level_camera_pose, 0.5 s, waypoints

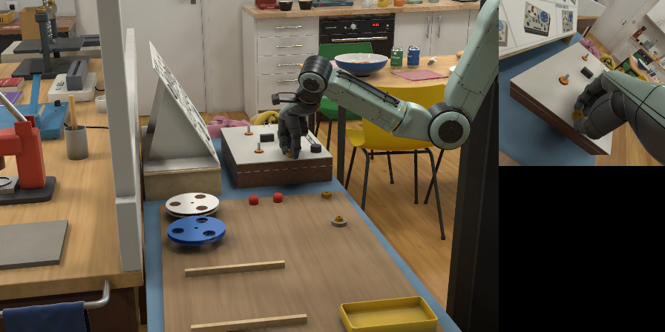R 101 562 1679, 0 100 0, -25 0 97, 15, tips 16 39 148, 31 74 149, 9 72 150, -13 52 68. Base. Camera 656, -1 34 94, 100 2 0
R525641670500600500475500597015t500500500i500500500m500500500r500500500 B500500500

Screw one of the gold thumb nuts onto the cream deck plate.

R525640670500600500475500597001t502503499i500499500m500499499r500499500
